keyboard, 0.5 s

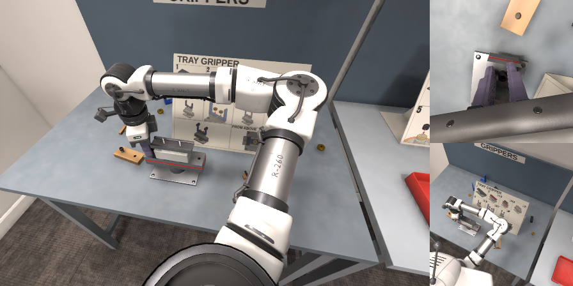R -201 445 384, 1 100 0, -25 0 97, 18. Base. Camera 527, 0 74 68, 100 0 0

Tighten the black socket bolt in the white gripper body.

> w1 x5
